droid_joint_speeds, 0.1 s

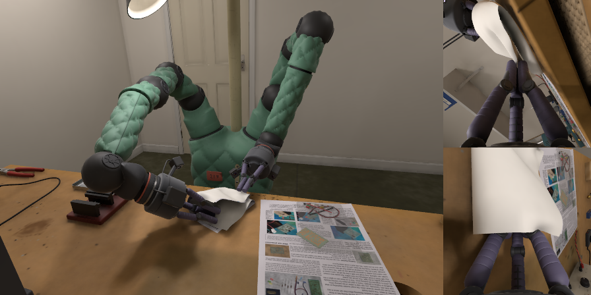R joints -8 57 33 25 30 89 -27, 594 93 778, -43 69 -58, -31 49 81, 12. L joints 9 -4 63 117 -15 -72 67, 493 143 791, 96 -17 -20, -18 10 -98, 3. Torso joints 30. Camera 1033 260 1120, -89 -28 -36, -28 96 -4

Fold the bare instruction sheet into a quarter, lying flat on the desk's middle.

[0.00, 0.00, 0.00, 0.00, 0.00, 0.00, 0.00, 0.88, 0.15, 0.04, -0.07, -0.03, -0.26, 0.13, 0.08, 1.00, 0.000]
